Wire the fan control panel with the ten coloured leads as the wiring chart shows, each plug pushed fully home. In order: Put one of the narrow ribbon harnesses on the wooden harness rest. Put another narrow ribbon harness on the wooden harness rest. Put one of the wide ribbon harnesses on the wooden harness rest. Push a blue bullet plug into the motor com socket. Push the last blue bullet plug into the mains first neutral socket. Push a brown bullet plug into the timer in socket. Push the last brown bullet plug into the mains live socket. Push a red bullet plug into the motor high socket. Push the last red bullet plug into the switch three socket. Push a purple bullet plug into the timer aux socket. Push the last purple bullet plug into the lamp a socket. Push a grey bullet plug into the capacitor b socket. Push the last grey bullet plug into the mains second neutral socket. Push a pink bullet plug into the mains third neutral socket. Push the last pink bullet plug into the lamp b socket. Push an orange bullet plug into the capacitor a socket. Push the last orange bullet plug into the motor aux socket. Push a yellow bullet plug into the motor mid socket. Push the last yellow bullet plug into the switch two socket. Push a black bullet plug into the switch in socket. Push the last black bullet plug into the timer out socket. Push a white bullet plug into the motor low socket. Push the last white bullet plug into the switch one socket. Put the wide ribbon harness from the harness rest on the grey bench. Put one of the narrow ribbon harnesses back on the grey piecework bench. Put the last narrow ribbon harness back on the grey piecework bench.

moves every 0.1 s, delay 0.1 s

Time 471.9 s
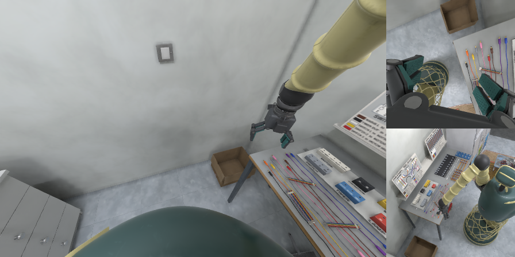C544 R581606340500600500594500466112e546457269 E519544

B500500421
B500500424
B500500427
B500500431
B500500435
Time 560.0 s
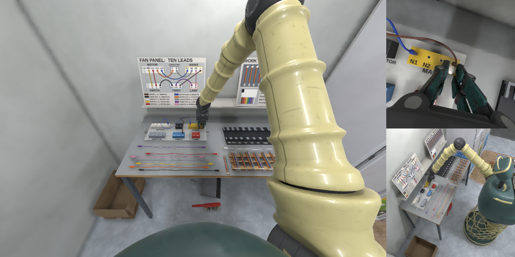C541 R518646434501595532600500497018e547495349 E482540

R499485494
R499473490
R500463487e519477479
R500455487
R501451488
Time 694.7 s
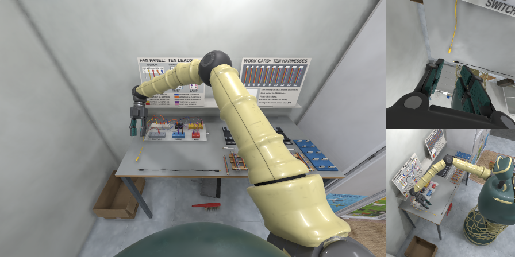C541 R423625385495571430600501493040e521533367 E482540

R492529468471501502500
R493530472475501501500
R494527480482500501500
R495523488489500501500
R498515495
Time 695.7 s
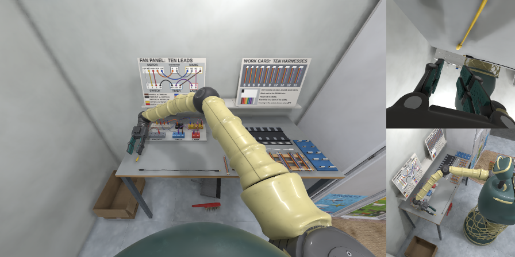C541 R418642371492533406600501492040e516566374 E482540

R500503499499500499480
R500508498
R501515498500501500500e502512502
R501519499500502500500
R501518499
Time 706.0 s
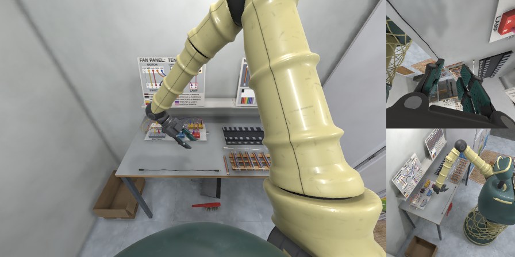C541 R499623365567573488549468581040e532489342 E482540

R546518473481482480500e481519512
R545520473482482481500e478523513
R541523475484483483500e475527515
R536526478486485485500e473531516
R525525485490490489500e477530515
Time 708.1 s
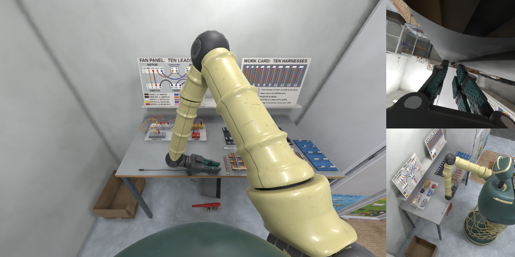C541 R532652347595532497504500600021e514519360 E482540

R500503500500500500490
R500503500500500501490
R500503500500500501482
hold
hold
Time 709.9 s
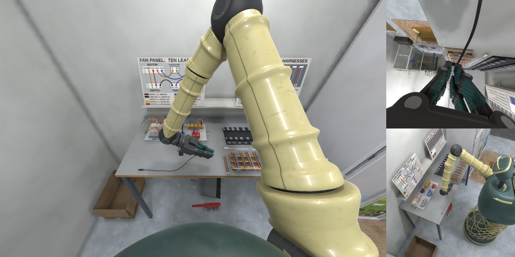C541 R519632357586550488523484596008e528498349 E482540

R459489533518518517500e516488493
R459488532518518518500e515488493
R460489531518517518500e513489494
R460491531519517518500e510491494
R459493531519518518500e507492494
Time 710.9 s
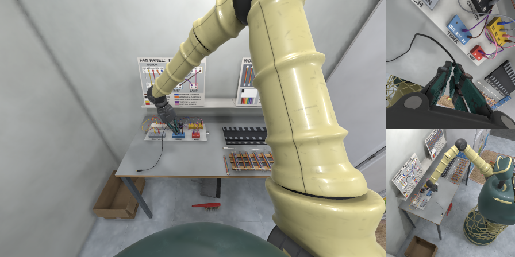C541 R472621394526597504591475533008e534487341 E482540

R457497529518517518500
R459501526517515517500
R468509521514512514500
R477516515510509510500e469503492
R487520509506505506500e475507497
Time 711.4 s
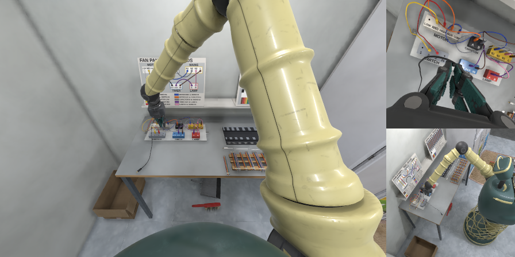C541 R454621408504596527600495503008e522485336 E482540

R494520503503502502500e482508500
R499514500e489506501
R500507500e494503501
R500503499e498501501
Re500501501
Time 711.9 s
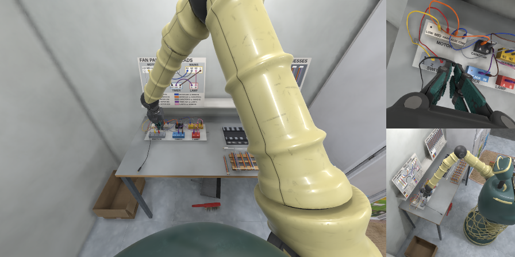C541 R450628410501595532600500498008e513488336 E482540

hold
hold
hold
R499502500
R499506500
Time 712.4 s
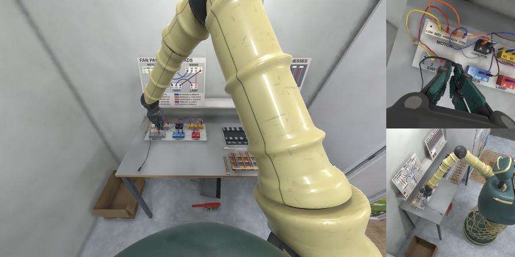C541 R450629410501595532600500498008e513489336 E482540

R499515500
R500523500501500501500
R500526500
R499523500
R499516500
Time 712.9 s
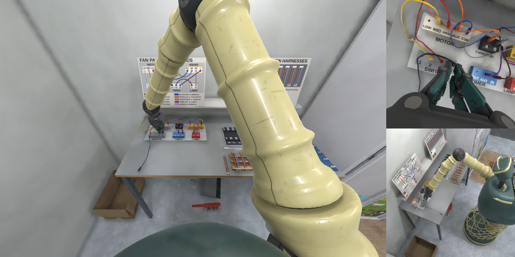C541 R450638410500595533600501498008e508493337 E482540

R500510500e497506504
R501507499e499504504
R501507499
R500507499
R500508499
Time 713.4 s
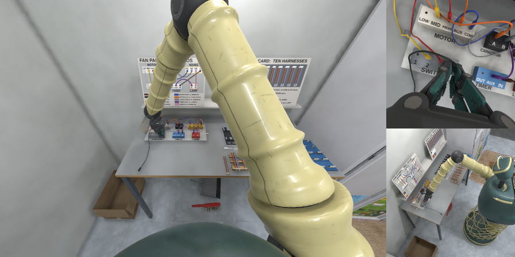C541 R450644410500594533600501498008e504496339 E482540

R500508500
R500508500
hold
hold
hold
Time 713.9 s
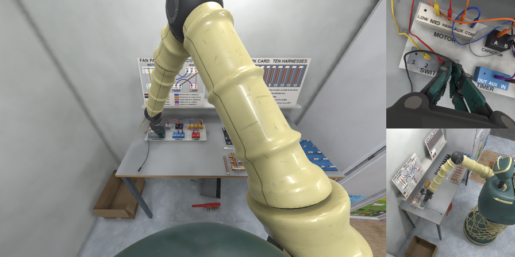C541 R450646410500594534600501498008e502497339 E482540

R499503500
R499502500498500500515
R499501500499500500509
R500500500499500500500
R500499500
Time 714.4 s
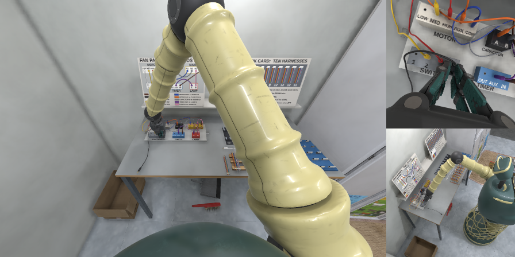C541 R449646410500594533600500498018e503497339 E482540

hold
hold
hold
hold
hold
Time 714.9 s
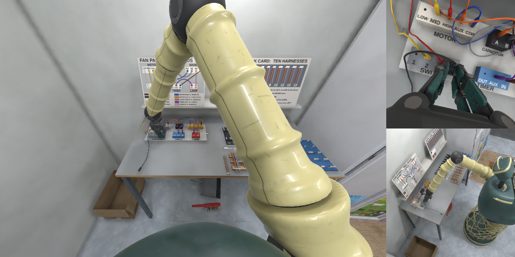C541 R450646410500595532600500498017e504497340 E482540

R500493498
R500485495
R501473490
R502464487e517476485
R502455487e524473483
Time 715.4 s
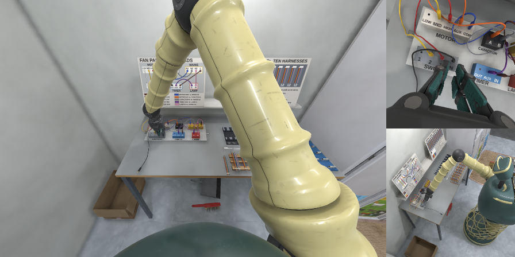C541 R450638407500595533600501498017e506493336 E482540

R501451488e527473483
R499449486498501500500e531475486
R496451483495501500500e534480491
R494467480489501501500e537495507
R492486476482502502500e538511525
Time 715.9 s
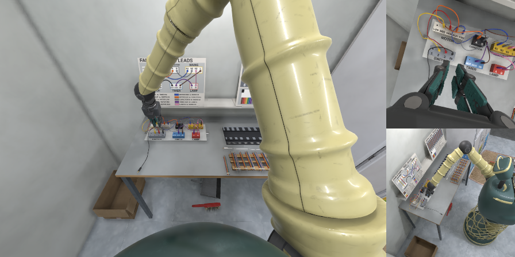C541 R449610398499597526600501497017e525478330 E482540

R489503473476503503500e536526540
R487512470471504504523
R486516467469504505500
R485517467468504505500
R485518467468504505500
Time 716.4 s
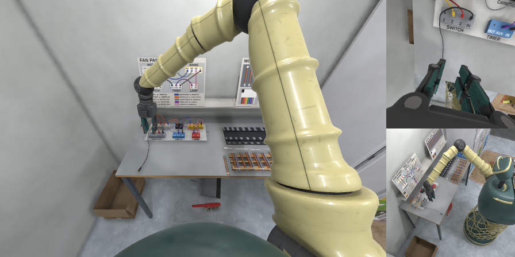C541 R441615381492597476599505488040e539497351 E482540

R484519468468504505500e512558541
R485519469468504505500e510562539
R486520470468504505500e507564535
R486522471468504505500e504567531
R486525470468504505500e502569527
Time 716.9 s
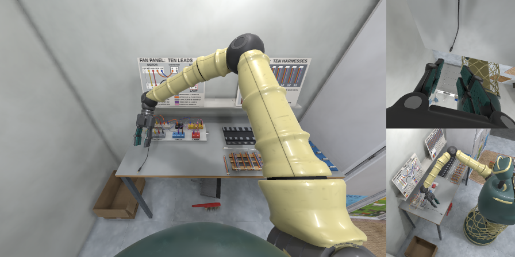C541 R434624366482571432598505479040e543522366 E482540

R488529472471504504500e501569523
R490531476475504504500
R494528483482503503500
R496523490490502502500
R498514495496501501500
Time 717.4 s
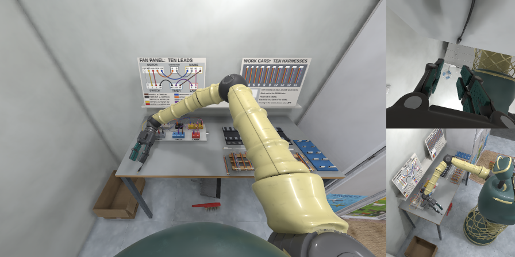C541 R429639354473535410596501472040e543554377 E482540

R499508497
hold
hold
hold
R500504499500500500480
R499508499
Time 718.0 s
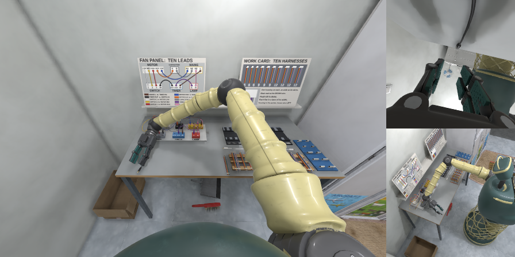C541 R428642353473533410596501471040e542559378 E482540

R499515498499499499500
R499520498
R499519498
R499514499
R500509499
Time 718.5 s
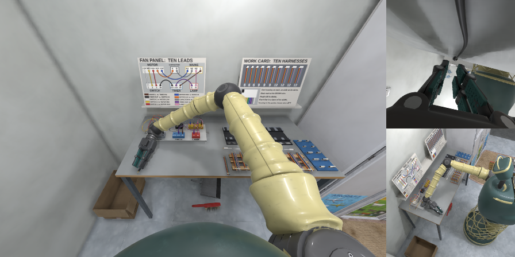C541 R428651353474532409596500472020e539565378 E482540

R500505499
hold
R500502500500500500490
R500502500500500500490
R500502500501500500492
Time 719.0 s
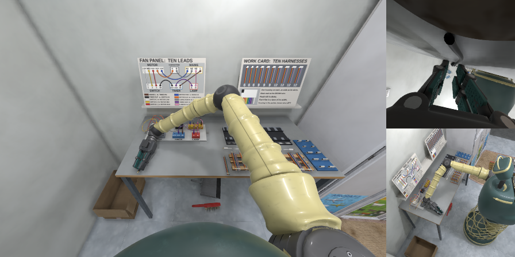C541 R428652353474532409596500472017e538566378 E482540

R500502499501500500495
R500502500500500499495
hold
R499502500501500500500
hold
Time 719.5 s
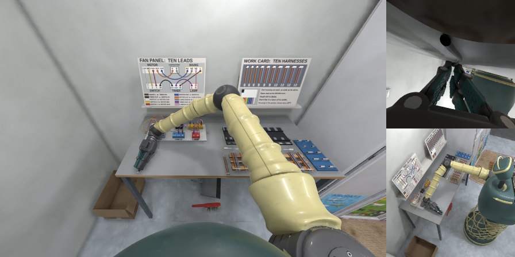C541 R428652353474532409596500472009e538566378 E482540

hold
R500497500e504499500
R500490500e505495500
R501473501e506483499
R503460504502500500500e508469497
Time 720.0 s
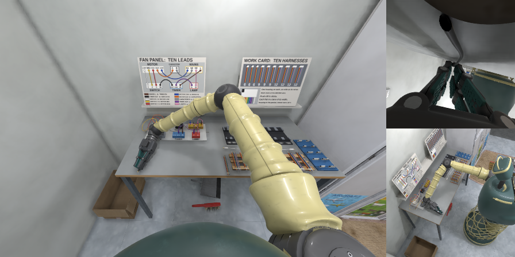C541 R428649352474532409596500472009e540562378 E482540

R507461510508499499500e510462495
R511467517513498498500
R517476527520497497500
R522482534525496496500
R526484536529496495500
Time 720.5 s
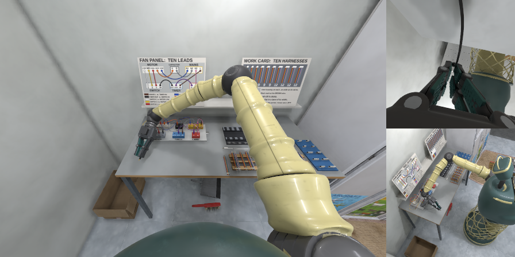C541 R433632360477550417597503474009e545543374 E482540

R527486537530496495500e507442477
R527487538531495495500e506446475
R526489538531495495500
R526488538531496495500
R527487538531496495500
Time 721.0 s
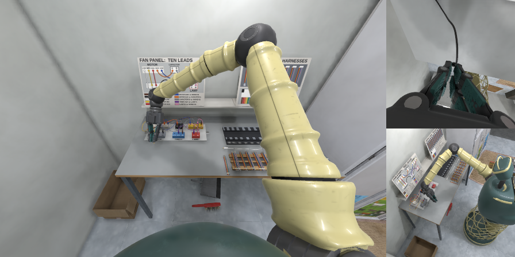C541 R448625380488588454599506484009e548513362 E482540

R527489538531496495500
R527492539531496495500e488457466
R526496538530496495500e481462466
R525500536528496496500
R520507528522497497500
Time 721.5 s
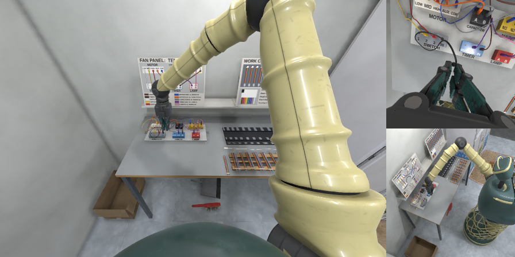C541 R463620401497600507600503494009e544489345 E482540

R514514519516498497500
R508518511509499498500
R503518504504499499500
R501513501
R501507500501500500500
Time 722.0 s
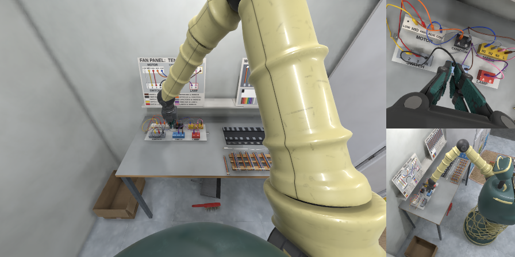C541 R470627410501595531600500498009e528484336 E482540

R500503499
hold
hold
hold
R500503500
R500509499
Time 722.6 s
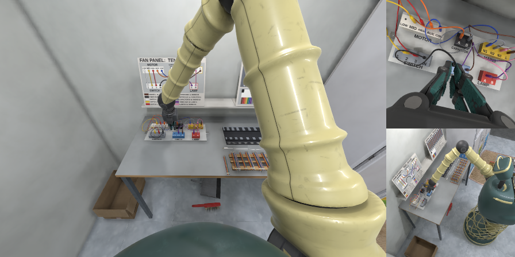C541 R470629410501595532600500498009e526484336 E482540

R500520498e490509506
R500528498
R500527499
R499520499
R500514498
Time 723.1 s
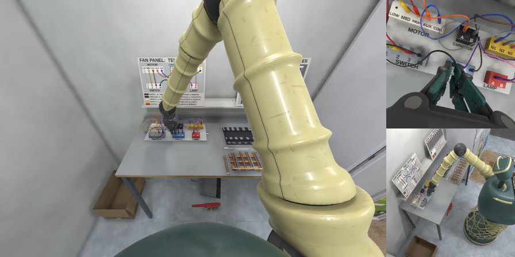C541 R470640410501595532600500498009e520489339 E482540

R501509499
R500508499
R500509499
R500509499
R500508500
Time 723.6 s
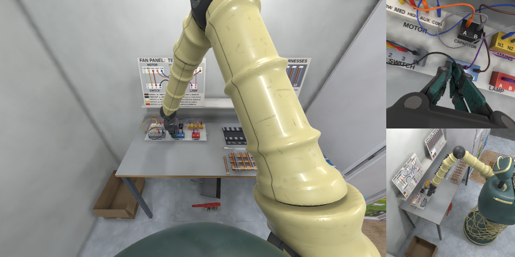C541 R470645410500594533600500498008e514491339 E482540

hold
R501505500
hold
hold
R500503500
R500502500498500500514
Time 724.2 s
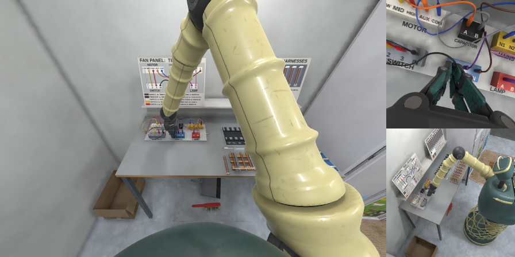C541 R470646410500594533600500498008e513492339 E482540

R500501500499500500509
hold
hold
hold
hold
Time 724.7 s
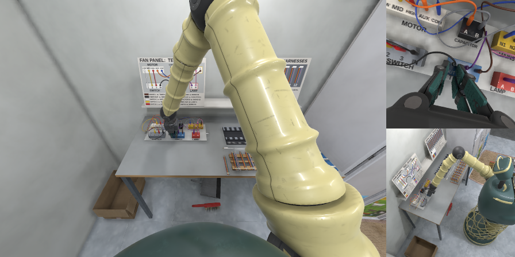C541 R470646410500595532600500498018e514492340 E482540

R499494497
R499486493
R499473489e517483490
R499461487
R500454487
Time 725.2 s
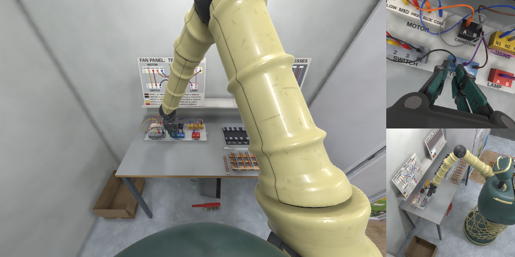C541 R470638406500595533600500498018e520485335 E482540

R501450487
R502449487499501502500e540475481
R506452487498502505500e548479485
R516469490497504512500e559487493
R524487491496505519500e569496501
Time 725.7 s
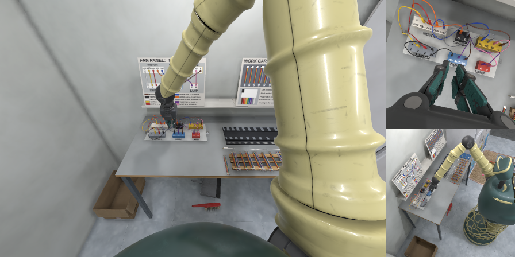C541 R471614400497595532600504497018e536473326 E482540

R529501493494505522500e572504506
R531506494494505523500e573512510
R530508495494505522500e577521513
R527507496493503519500e578529514
R524507497493502517500e578536513
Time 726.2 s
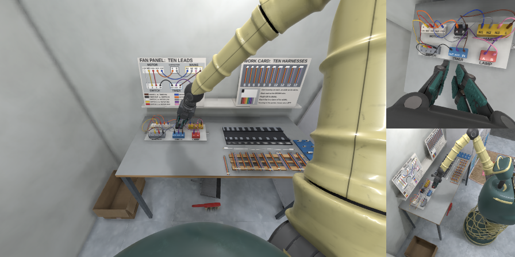C541 R486612396464590526590541485018e574476328 E482540

R522507497493502516500e577542510
R523506497492502515500e576547506
R524506496492502515500e573551502
R524506496491502514500e569554499
R524507496490502514500e563556495
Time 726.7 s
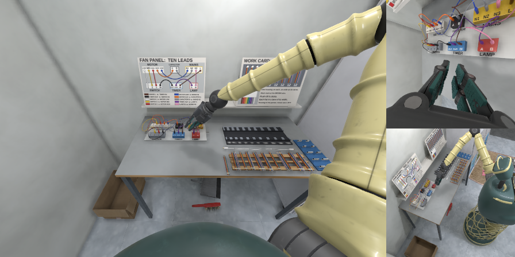C541 R500616393437576515572565473018e622505331 E482540

R527508496488502515500e560558490
R532509496486502515500e556558486
R536509496483502515522e550557483
R538510495479503515500e545557480
R539511495477505514500
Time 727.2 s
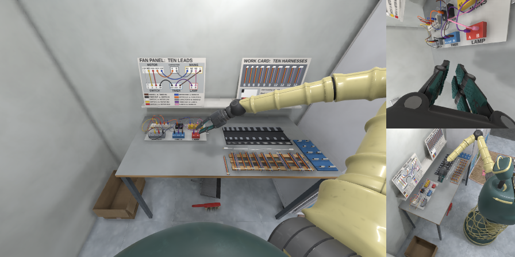C541 R515620391420560503553572455019e645530325 E482540

R540512496475506511500
R540513497473508509500
R539513498472510507500
R539513499471511505500
R539515499470513503500
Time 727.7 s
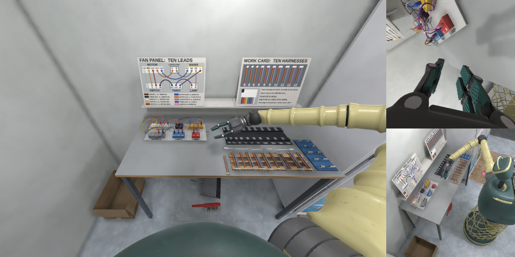C541 R538627389408539492529551419040e662551313 E482540

R536517499471514501500
R532520498474514500500
R525521498480512499500
R516520499487509499500e499492499
R508516499493505499500e495491506
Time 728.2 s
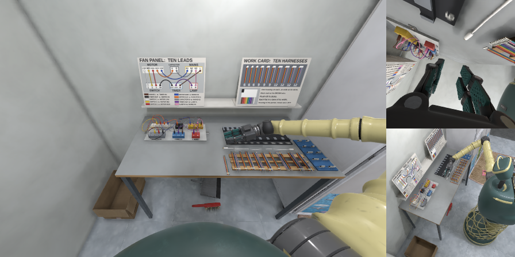C541 R557638388405532499503504400040e667555304 E482540

R503510498
R500504498
hold
hold
hold
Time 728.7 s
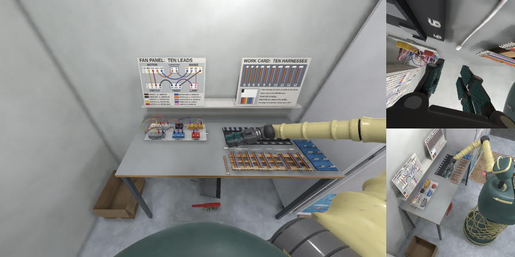C541 R558642388405532500500500400040e666554305 E482540

hold
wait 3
R499502499499501500481
R499507499499502500500
R498514498500502500500
R497519498500503500500
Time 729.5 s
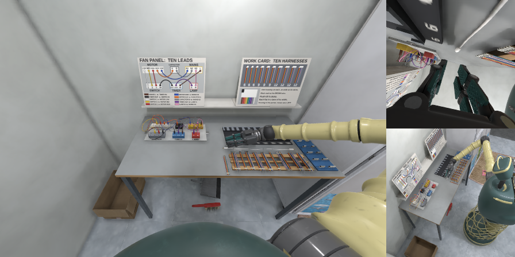C541 R558645388405532502498499400021e667556305 E482540

R498518499
R499514499
R499508499
R499504499
hold
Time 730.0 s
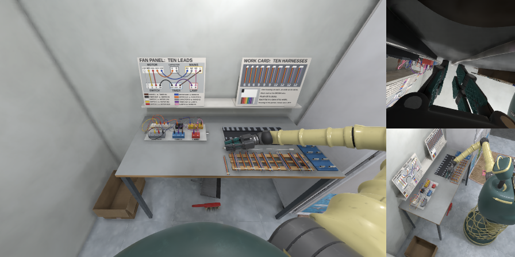C541 R557652387405532503496499400021e667561305 E482540

hold
R500500500500501500479
hold
hold
hold
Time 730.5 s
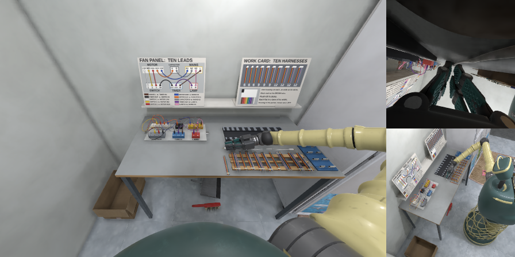C541 R558652387405532504495499400008e667562305 E482540

hold
hold
R496494500
R491488500
R479484499e497493504
R467485499e493495512
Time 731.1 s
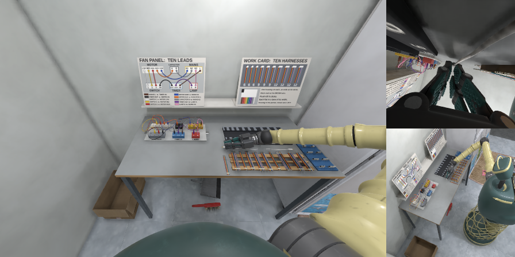C541 R555649387405532504495499400008e667560305 E482540

R461491497e487492521
R460497497e486493523
R459499496e485498523
R456499496e483499526
R451499495e480500529
